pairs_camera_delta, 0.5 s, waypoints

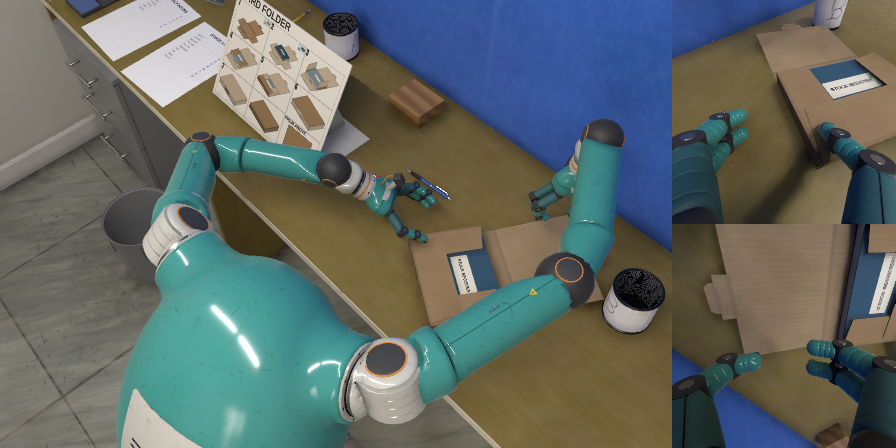R 454 -20 1468, -10 57 82, -98 6 -17, 44, tips 0 -31 130, 12 30 131, -12 30 131. L 194 -11 1564, 85 43 31, -22 81 -54, 79, tips 0 48 146, 12 -48 147, -12 -48 147. Base. Camera 1302, -7 -60 -80

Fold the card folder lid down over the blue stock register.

R: position x=+40 y=+30 z=+49 rotation rx=+3.0 ry=+0.7 rz=-0.8 grip=-1 thumb thumb_x=+0 thumb_y=+0 thumb_z=+0 index index_x=+0 index_y=+0 index_z=+0 middle middle_x=+0 middle_y=+0 middle_z=+0 | L: position x=+1 y=+2 z=+5 rotation rx=+0.9 ry=-0.5 rz=+0.0 grip=-3 thumb thumb_x=+0 thumb_y=-3 thumb_z=+0 index index_x=+0 index_y=-1 index_z=+0 middle middle_x=+0 middle_y=+0 middle_z=+0 | base forward=+0 left=+0 turn_left=+0.0
